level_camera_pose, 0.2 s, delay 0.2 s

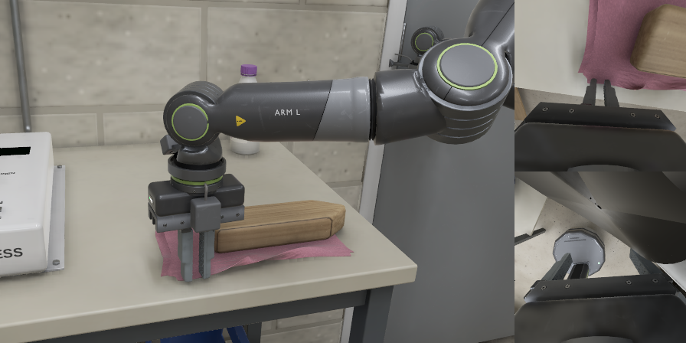R 418 352 1281, 0 100 0, 45 0 90, 110. L -59 372 588, 0 100 0, 91 0 41, 13. Camera 1207, 2 37 93, 100 -6 0
R605588570500600500545500590110 L485593397500600500591500541013

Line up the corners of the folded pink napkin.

R604588570500600500545500590110 L485586397501600500591499541054
